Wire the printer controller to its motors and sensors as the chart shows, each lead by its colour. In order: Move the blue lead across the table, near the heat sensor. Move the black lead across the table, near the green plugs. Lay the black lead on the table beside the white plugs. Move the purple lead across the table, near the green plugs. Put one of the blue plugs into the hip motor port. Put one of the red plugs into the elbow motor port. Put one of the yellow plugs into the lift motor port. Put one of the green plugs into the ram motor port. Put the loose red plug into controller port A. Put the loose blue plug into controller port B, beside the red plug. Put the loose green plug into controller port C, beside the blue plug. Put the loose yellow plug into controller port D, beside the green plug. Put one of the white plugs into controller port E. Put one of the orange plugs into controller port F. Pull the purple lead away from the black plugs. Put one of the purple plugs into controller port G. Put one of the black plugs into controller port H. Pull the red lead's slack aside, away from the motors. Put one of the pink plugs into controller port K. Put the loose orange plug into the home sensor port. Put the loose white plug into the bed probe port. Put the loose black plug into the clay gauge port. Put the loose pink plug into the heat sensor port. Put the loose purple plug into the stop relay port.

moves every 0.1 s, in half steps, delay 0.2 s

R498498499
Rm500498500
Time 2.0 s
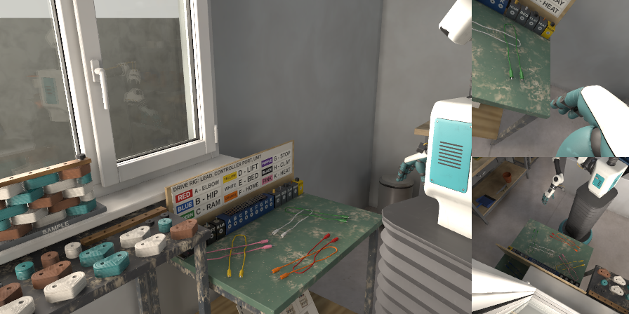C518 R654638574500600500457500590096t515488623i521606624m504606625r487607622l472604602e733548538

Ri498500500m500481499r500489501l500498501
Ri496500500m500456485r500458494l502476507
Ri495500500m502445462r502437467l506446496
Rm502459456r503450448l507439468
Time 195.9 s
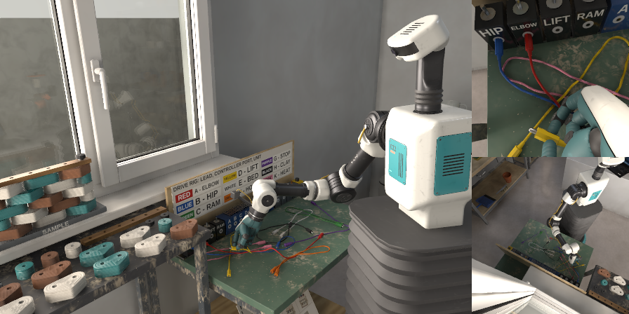C518 R492685549464570438478558579000t517536605i519556607m507544563r490542556l478541551e591641583

R498492526477560489500
R497492524479560489500
R496492524481558491500
R494492524482556493500
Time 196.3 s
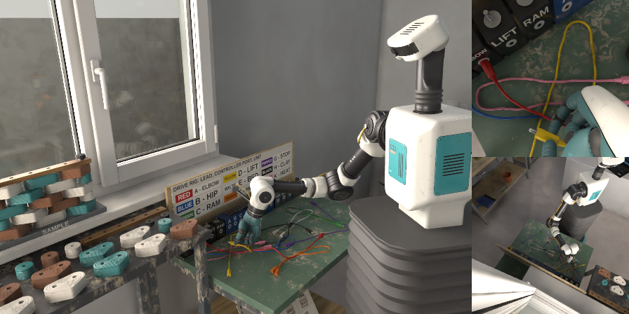C518 R490683555445564447514570570000t517536605i519556607m507544563r490542556l478541551e589639584

R490496527486546495500
R486500527488536495500
R483502523494524496500
R485504517496512498500
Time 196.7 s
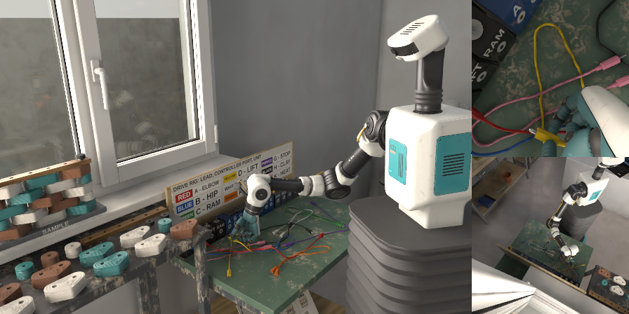C518 R488683561432562461540576552000t517536605i519556607m507544563r490542556l478541551e586638584

R493502508
hold
hold
R502496498
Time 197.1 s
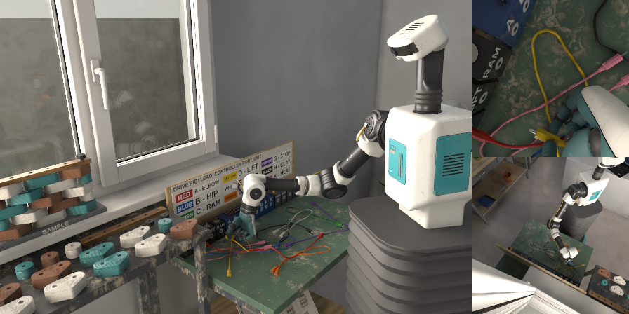C518 R485684564430562465545577546000t517536605i519556607m507544563r490542556l478541551e584638584

hold
hold
hold
hold
hold
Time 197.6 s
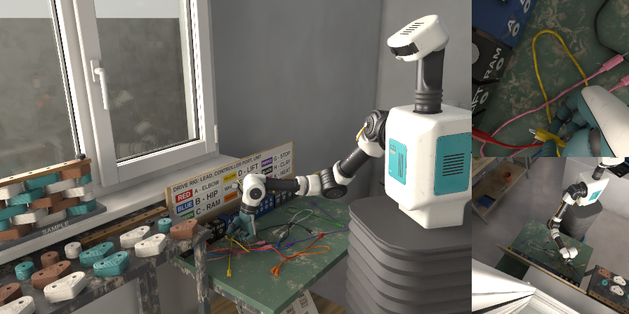C518 R485684564430562465544577547000t517536605i519556607m507544563r490542556l478541551e584638584

hold
R492496506
R483498515498500498500
R472502526496502496500
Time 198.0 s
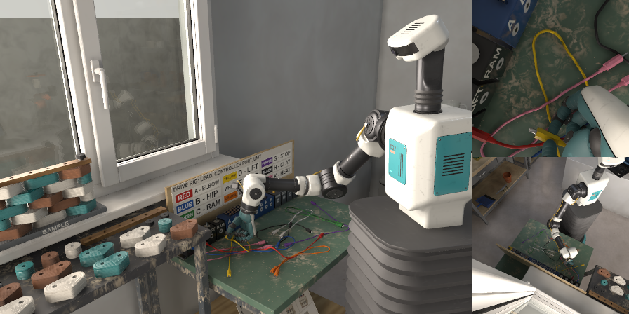C518 R485684564430562465544577547000t517536605i519556607m507544563r490542556l478541551e584638584

R466508532496502494500
R466514532496500494500
R470518528496500496500
R475518524
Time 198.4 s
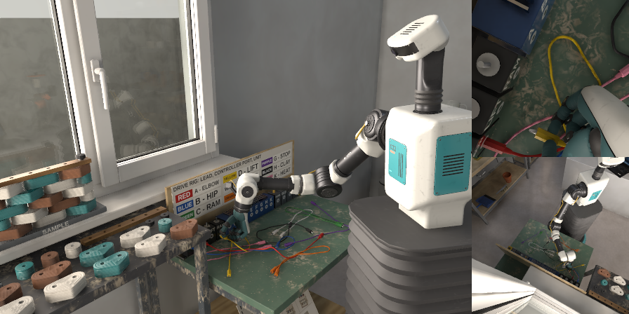C518 R478686570432563463547576544000t517536605i519556607m507544563r490542556l478541551e578636582

R481516517
R487508513
R491502511
R491496511
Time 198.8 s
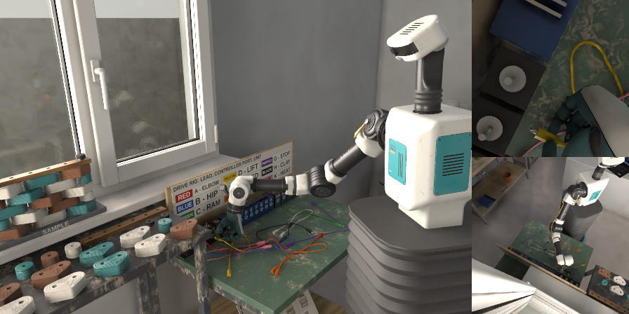C518 R474690574432563463548577543000t517536605i519556607m507544563r490542556l478541551e573634580

R489496511
hold
hold
hold
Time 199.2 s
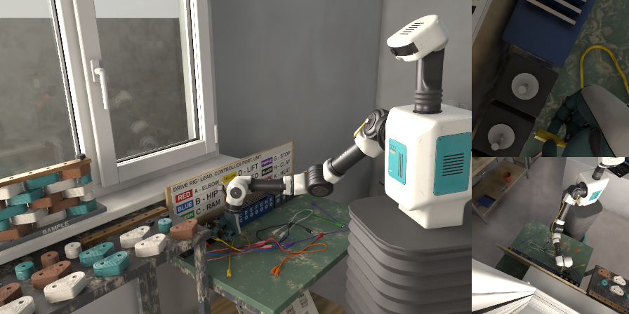C518 R472690576432563463548577543000t517536605i519556607m507544563r490542556l478541551e571633580

R496494502498506494500
R490494507493510490500
R487492509491512489500
R487492511491512491500
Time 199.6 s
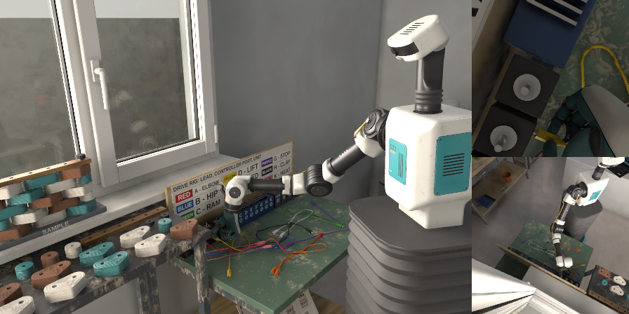C518 R471690577433565464552576540000t516536605i519556607m507544563r490542556l478541551e569632579

R485492511494510492500
R485494513494508494500
R485492513
R490494507
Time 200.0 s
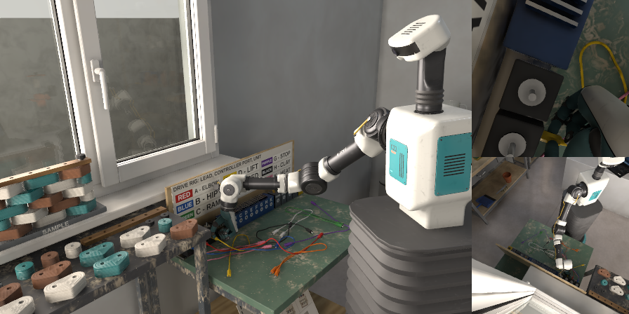C518 R470690578435567465559574532000t515536605i519556607m507544563r490542556l478541551e564630578

R496494502504496506500
R500496500509490509500
R504496498511486511500
R506496496511488511500
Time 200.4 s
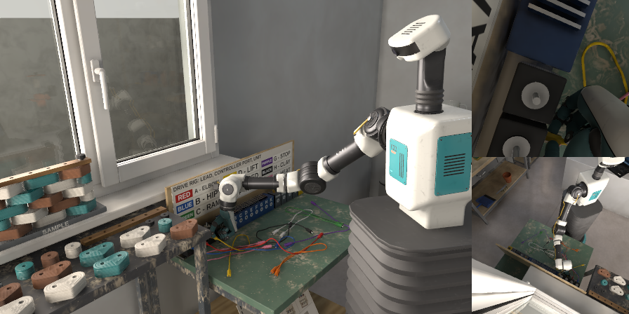C518 R470690578434566465557575534000t515536605i519556607m507544563r490542556l478541551e565630578

R506496496506492508500
hold
R504496496
hold
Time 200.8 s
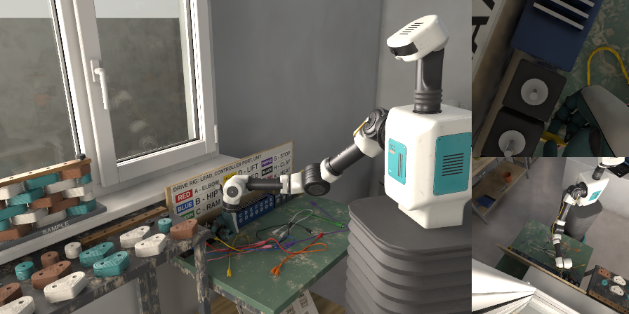C518 R470690578433564464551576541000t516536605i519556607m507544563r490542556l478541551e569632580

hold
Rt504517490i503484489r500501500l500501500
Rt501506497i501494497
Rt500499500i500501500r500499500l500499500
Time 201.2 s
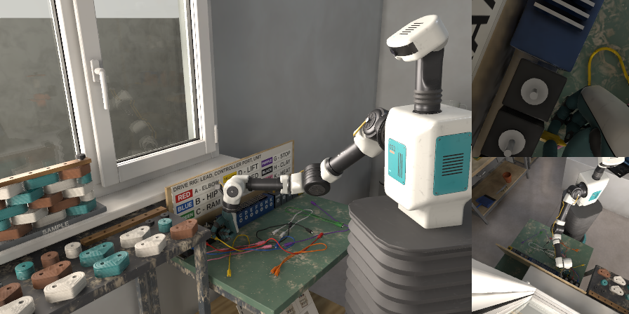C518 R470690578433564464551576541000t517536605i519556607m507544563r490542556l478541551e569632580

R504496496t500497500i500503500r500499500l500499500
Rt499495500i499504500
Rt500492500i499508499m500499505r500500503l500500503
Rt500494501i499507500m500499506r500499504l501499503
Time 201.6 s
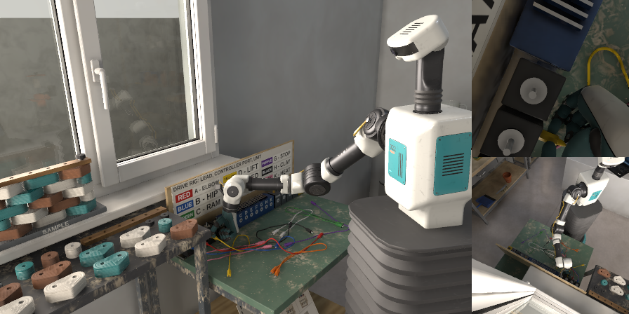C518 R470690577433564464551576541005t517532606i519560608m507544563r490542556l478541551e569632579

Rt500498501i499504500m500500506r500499507l501499506
Rt500501500m500500506
Rm500500505r500500504l500499504
R504494500l500500502
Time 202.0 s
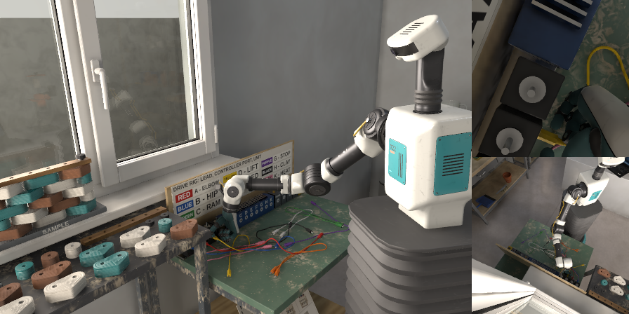C518 R470690577433564464551576541012t517527607i517566608m507544570r490540563l479539557e569632579

R510488503m500500502r500500502
R521482509498500502500l501500501
R539474512492498504500
R553468511486494507500
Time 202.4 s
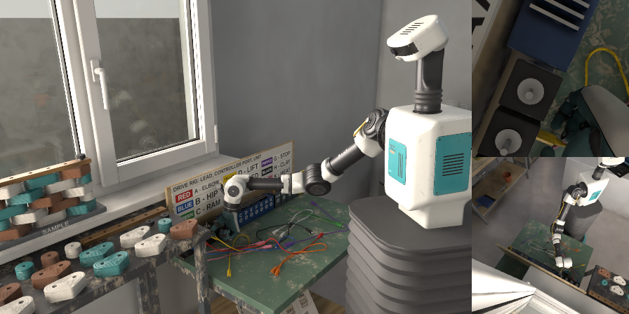C518 R472689578432564463550576540012t517528606i517566608m507543574r490540565l479539559e571632581

R562466504477492509500
R564468498469492510500
R566476494463496510500
R565482490461498510500
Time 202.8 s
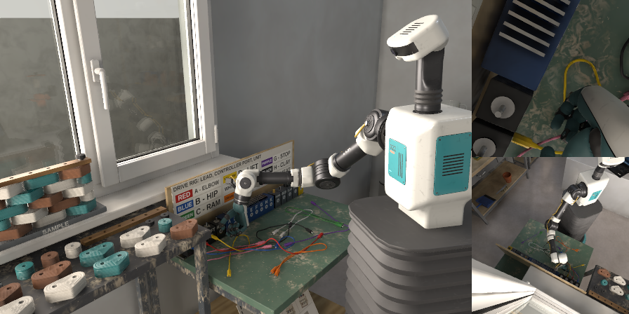C518 R483683579431554452545584531012t517528606i517566608m507543574r490541566l479539559e584630593

R569488486458504509500
R569490484456508507500
R569492484454514503500
R567494484454518499500
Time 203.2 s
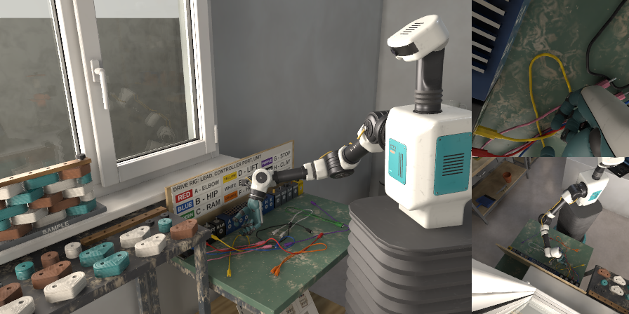C518 R496680576427536442540591505012t517528606i517566608m507543574r490541566l479539559e598624602

R567496482454522497500
R567498482454526495500
R571500484455530493500
R571502486457532489500
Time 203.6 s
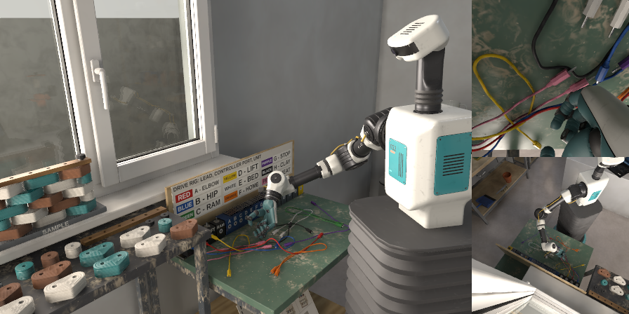C518 R509678573419519445540587471012t517528606i517566608m507543574r490541566l479539559e611618607

R571504486457536485500
R567502486459538483500
R563502488461538480500
R557502488465534478500
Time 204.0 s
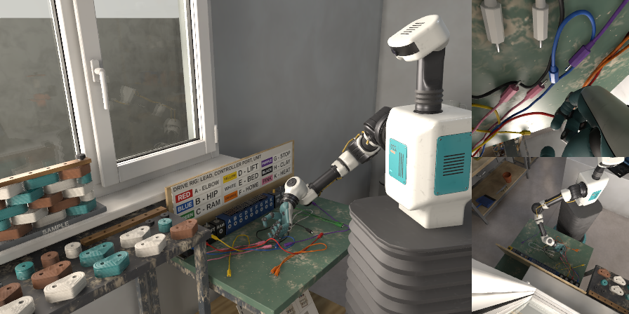C518 R522679571409514461537570439012t517528606i517566608m507543574r490541566l479539559e623611610

R548502491471528480500
R538502492477522481500
R524500493485516487500
R514500495491510491500
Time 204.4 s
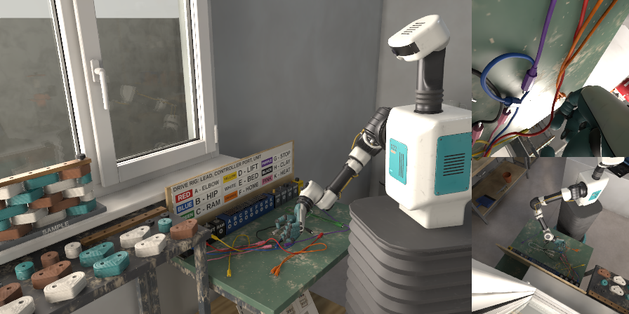C518 R532680570405520476531550419012t517528606i517566608m507543574r490541566l479539559e629605611

R506498496
R502498498
hold
hold
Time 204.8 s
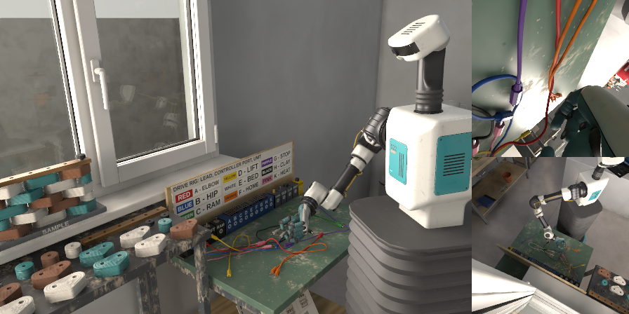C518 R534681570405524479530545416012t517528606i517566608m507543574r490541566l479539559e630604612

hold
hold
R498496498
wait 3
R498492498e502498498
R498480498e504490498
R498462498e508476498
R500446500e504454502
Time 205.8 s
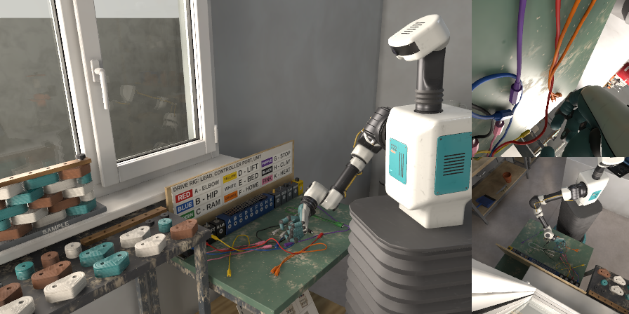C518 R534680570405523479530545416012t517528606i517566608m507543574r490541566l479539559e630603612

R502436500e497434510
R502438500e499436508
R502446498e508456500
R500450498500502500500e514468493
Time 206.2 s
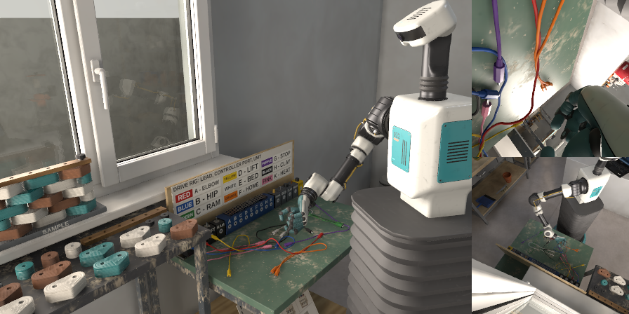C518 R534669570405523479530545416012t517528606i517566608m507543574r490541566l479539559e630592613

R500458498e519482485
R500472498e521500479
Re513508483
hold
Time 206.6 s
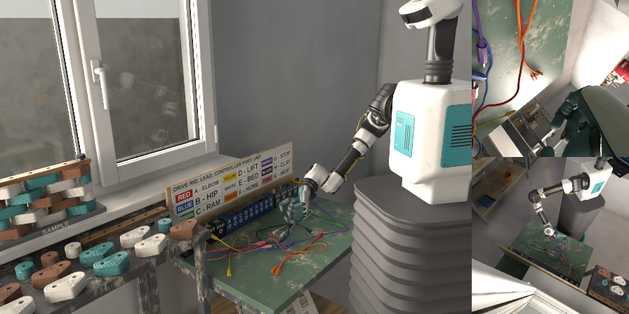C518 R534661570405523480529546416012t517528606i517566608m507543574r490541566l479539559e634588610

hold
R498498498
hold
B500500499
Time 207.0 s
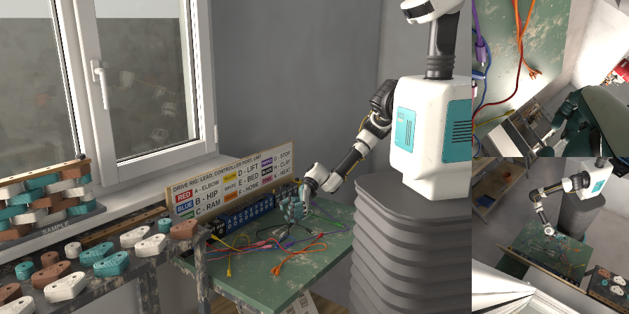C518 R534661570405523480529545416012t517528606i517566608m507543574r490541566l479539559e634589609

B504504490
B511511474
B518517458
B520519452
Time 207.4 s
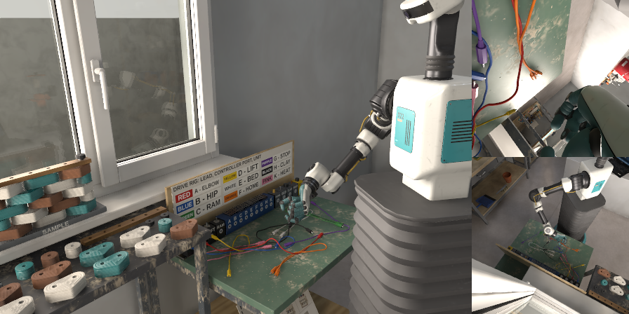C518 R536661572404523483526545415012t517528606i517566608m507543574r490541566l479539559e636589607

B517517459
B510510476
hold
hold
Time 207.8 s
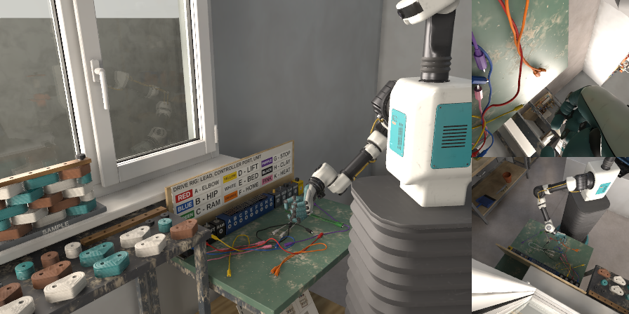C518 R538661572403524494517546413012t517528606i517566608m507543574r490541566l479539559e643589598

hold
hold
hold
hold
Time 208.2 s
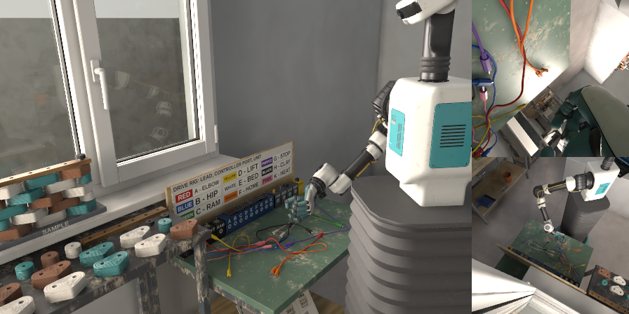C518 R539661574403523494517545412012t517528606i517566608m507543574r490541566l479539559e643589598

hold
hold
hold
E489506
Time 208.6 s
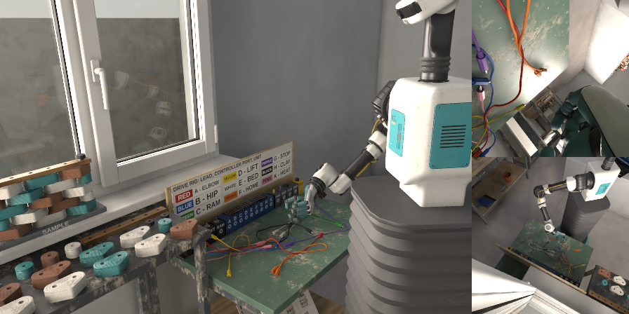C518 R538661573403523494517545412012t517528606i517566608m507543574r490541566l479539559e643589598

E463519
E429536
E397551
E378560
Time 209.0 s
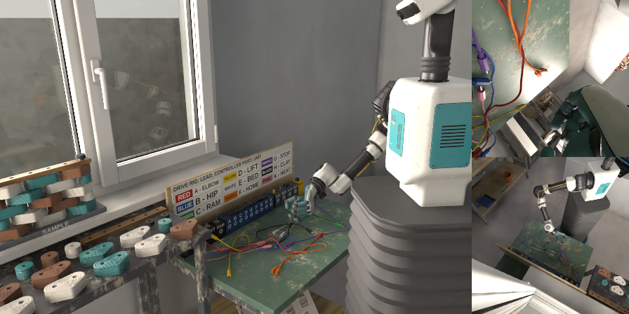C518 R538661573403523494517545412012t517528606i517566608m507543574r490541566l479539559e643589598

E376561
E392553
E424537
hold
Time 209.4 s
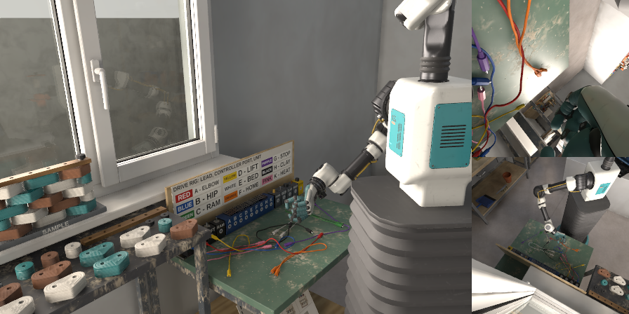C518 R538661573403523494517545412012t517528606i517566608m507543574r490541566l479539559e643589598

hold
hold
hold
hold
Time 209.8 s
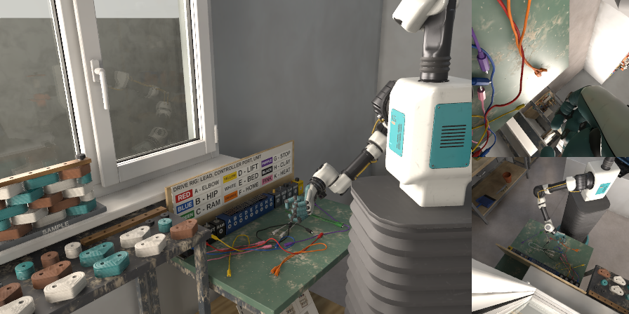C518 R538661573403523494517545412012t517528606i517566608m507543574r490541566l479539559e643589598

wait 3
R495498504503504500500
R490498515504508498500
R484500526507514497500
R485504536511520495500
R487508542514524490500
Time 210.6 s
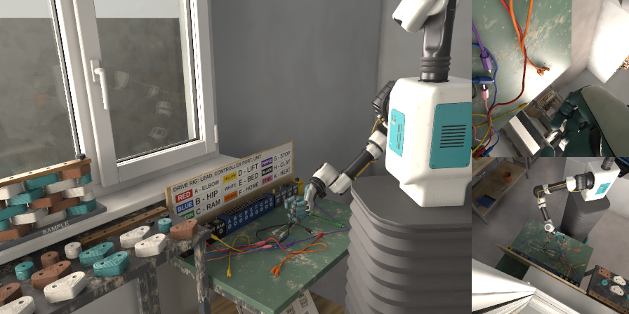C518 R537661575403524497514547413012t517528606i517566608m507543574r490541566l479539559e642588599

R493516549516526484500
R503526551518526478500
R516534550519526472500
R531540543518522467500
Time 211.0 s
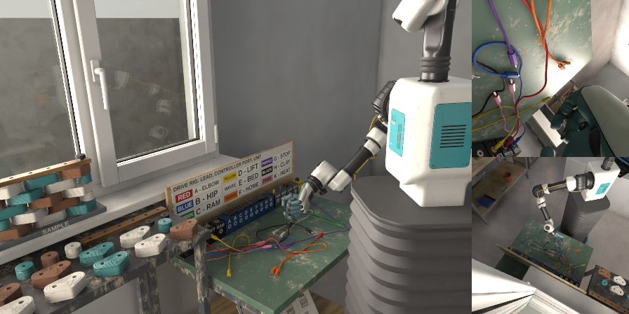C518 R536664585406531515504554416012t517528606i517566608m507543574r490541566l479539559e641585601

R545546534517518458500
R561548518514512451500
R572544509514506449500
R577538498508502450500e485480511
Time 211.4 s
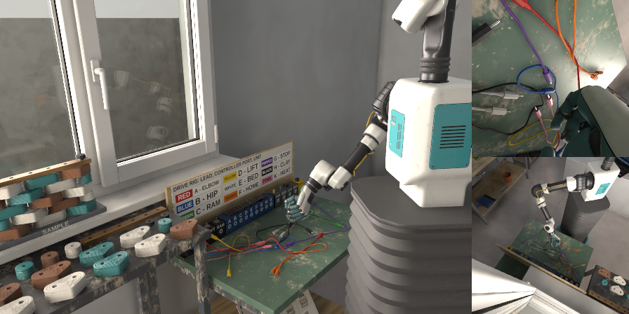C518 R543674594419549532507563422012t517528606i517566608m507543574r490541566l479539559e638580604

R577530491504498452500
R574522485501496457500
R564516486501494464500
R548508487501494471500
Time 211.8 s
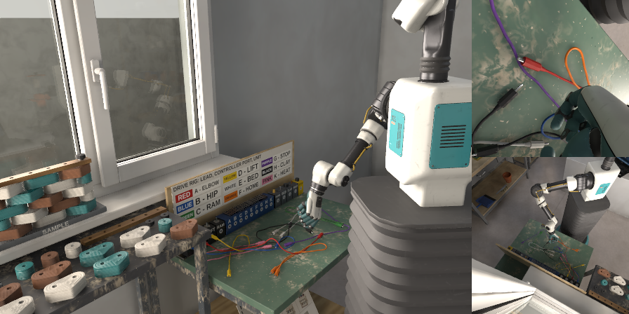C518 R559682594439571536528561426012t517528606i517566608m507543574r490541566l479539559e635577606

R531504490499496480500
hold
R502498497
hold
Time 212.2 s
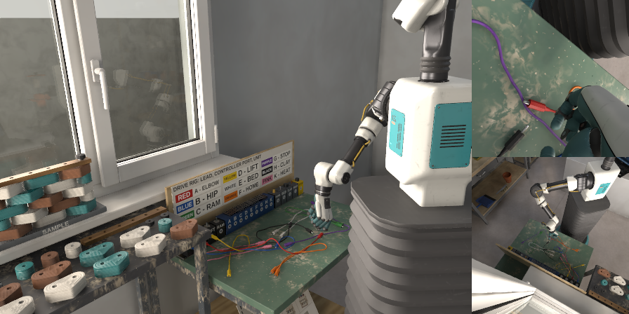C518 R569685592451580534540555427012t517528606i517566608m507543574r490541566l479539559e634576606

hold
R504498501502498494500
R514498505502494487500
R528500512500490476500
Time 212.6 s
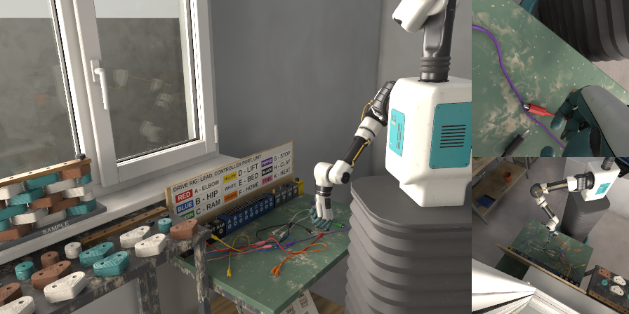C518 R569685592452581534541555427012t517528606i517566608m507543574r490541566l479539559e634576606

R544502521498486464500
R569500531493484451500
R586498538486484444500
R598496541477490442500
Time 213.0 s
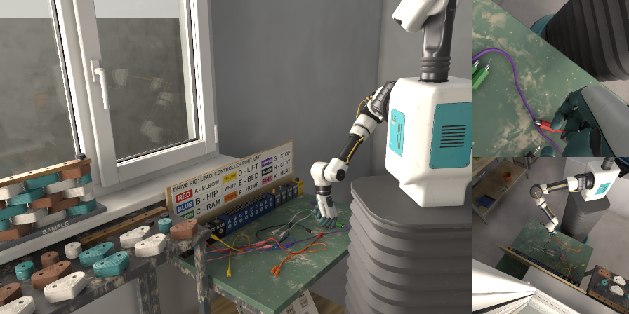C518 R579686596468590529558543431012t517528606i517566608m507543574r490541566l479539559e627572609

R596496538468500451500
R583504528469506464500
R559512517473510479500
R534518504485508490500
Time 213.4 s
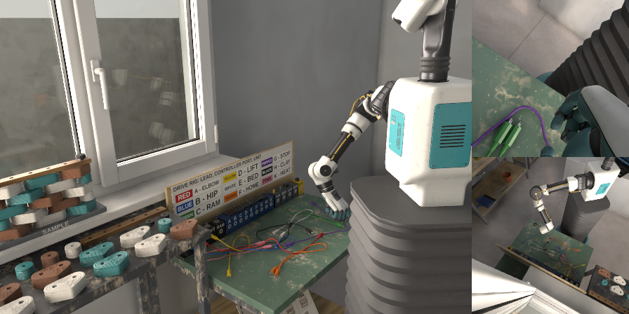C518 R598687603499599511569509429012t517528606i517566608m507543574r490540566l479539559e626574609

R513514499493502495500
R501506496500500497500
hold
hold
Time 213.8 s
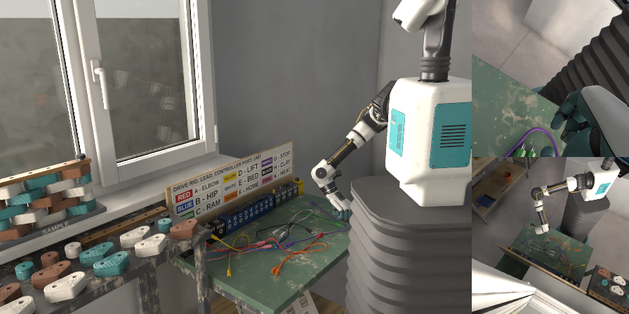C518 R602690603504600503567500426012t517528606i517566608m507543574r490540566l479539559e631582605

hold
R509504504t501505500i501495500
R516510509500502500500
R514512508i500495500
R503512502i500496500
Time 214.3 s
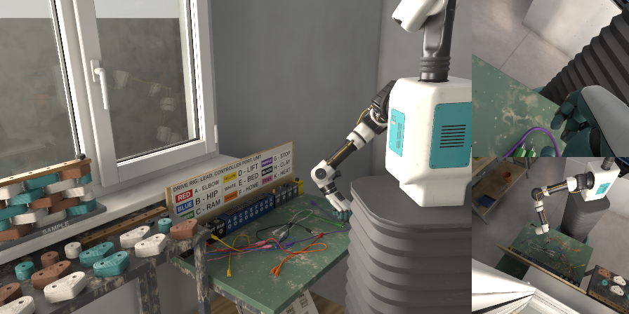C518 R604691604504600503567500426008t517530606i518564608m507543574r490540566l479539559e632584604

R498516499
R498520499t499501500
R498520499t499499500i500498499
R497518498t500503499i501495498m500500498r500500498l500500499
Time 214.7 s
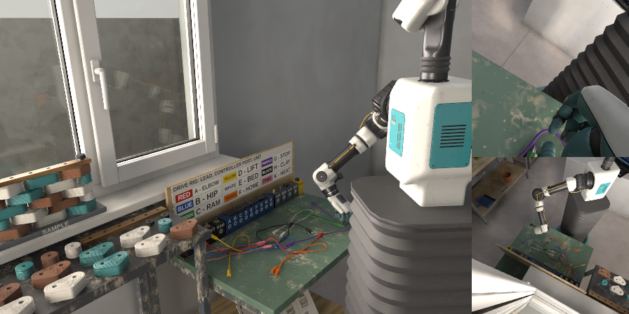C518 R605695605504600503567500425003t518533606i518559608m507543574r490540566l479539559e634590601

R489512492t500499501i500499499m499500500r499500500l499500500
R479510488t500501502i500497499m500500498r500500499l500500499
R465506498t499499503i499503501m500500501r500500501l500500501
R452504506t497497504
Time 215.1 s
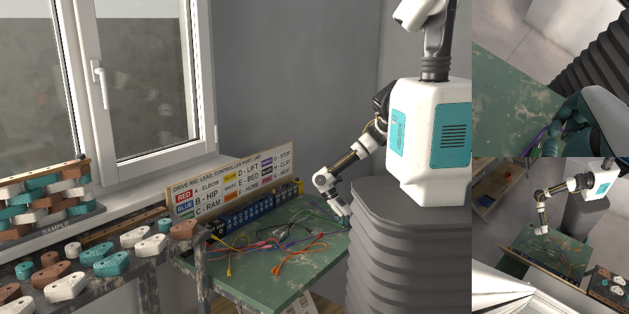C518 R604698604504600504567500425000t519537603i519556607m506543573r490540565l478539559e635595598

R444506503t497494506
R446504494t497491507
R464498492t497489507
R485492497t496487508
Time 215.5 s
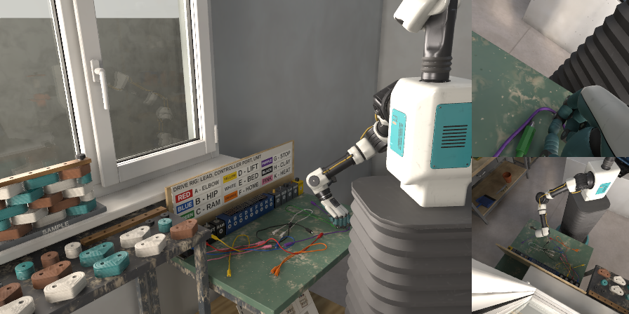C518 R595698605504600504567500425000t519542602i518558607m507543574r490540566l479539560e630601595

R505478506t498490505
R514464512t500498501
R519464515t502504497
R518472513
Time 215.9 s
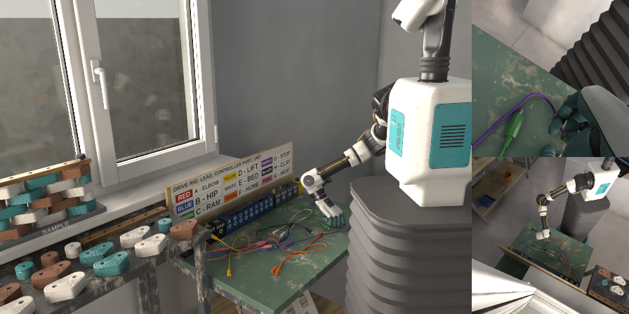C518 R593695605504600503567500425007t516529610i518559607m507543574r490540566l479539560e630597598

R511482508t501504497
hold
hold
hold
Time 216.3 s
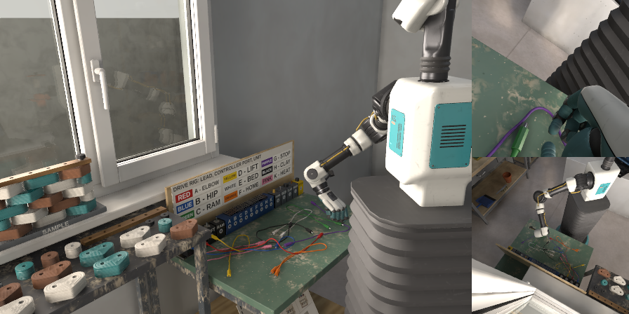C518 R596691607504600503567500425002t517534607i518559607m507543574r490540566l479539560e630590602

R500490500500502500500t500494501i499507500
R500482500500506500500
R498474503502516497500t500495500
R498474506502530494500
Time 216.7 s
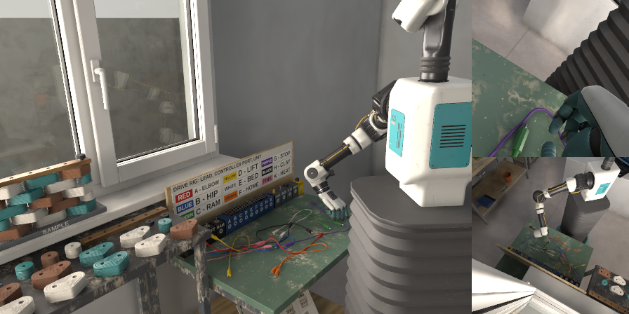C518 R596690608504600503565500424008t517530607i518564607m507543574r490540566l479539560e629587603

R495478511503546492500
R495484514503556492500
R495490514503560492500
R498492513503560492500
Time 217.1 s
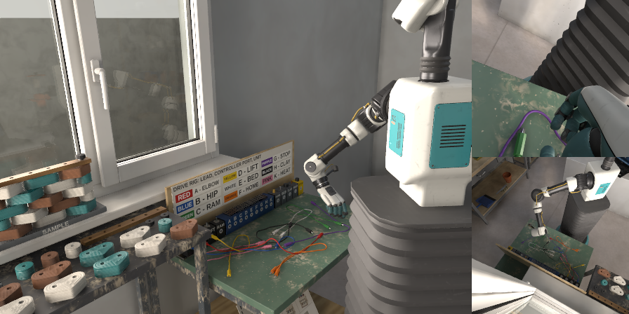C518 R596686610510599503542499409011t517529606i517566608m507543574r490540566l479539560e626580607

R496494512501562491500
R496494512501562491500
R496498512501562491500
R496498512501560491500
